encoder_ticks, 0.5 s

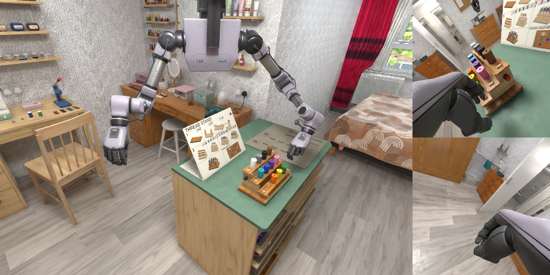R joints 11 25 104 18 -78 14, 530 -410 1007, 0 0 -100, 99 -14 0, 3, tips 15 37 125, 21 56 125, 5 55 125, -12 57 122, -30 57 109. L joints -14 46 98 77 -60 -60, 357 421 860, -3 -1 -100, -58 81 1, 38, tips 15 -20 125, 23 -73 126, 5 -73 126, -11 -40 66, -27 -38 59. Torso joints 733. Base. Camera 1251 -177 1510, -86 11 -49, 12 99 2
2171,2333,3234,2258,1162,2203,3,15,37,125,21,56,125,5,55,125,-12,57,122,-30,57,109,1887,2573,3158,2927,1360,1371,38,15,-20,125,23,-73,126,5,-73,126,-11,-40,66,-27,-38,59,733,0,0,2048

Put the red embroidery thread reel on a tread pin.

2171,2333,3234,2256,1163,2202,4,14,38,124,21,56,125,5,56,125,-12,57,122,-30,57,109,1774,2715,3043,3191,1365,1029,38,15,-20,125,23,-74,126,5,-73,126,-11,-40,66,-27,-38,59,733,0,0,2048
